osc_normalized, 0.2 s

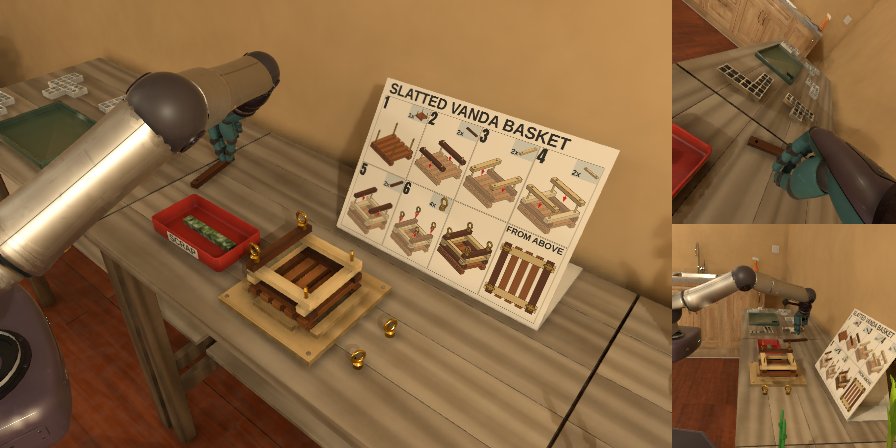R 585 350 76, 0 0 -100, -23 97 0, 0, tips 15 40 124, 24 52 126, 6 52 125, -9 40 66, -21 39 59. Base. Camera 189 -617 672, 46 65 -61, 81 -58 -1

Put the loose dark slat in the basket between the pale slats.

[-0.007, 0.033, 0.006, 0.000, 0.000, 0.028, 0.99, -0.001, -0.016, 0.001, 0.002, 0.019, 0.002, 0.000, 0.019, 0.002, 0.000, 0.000, 0.000, 0.000, 0.000, 0.000, 0.000, 0.000, 0.000]
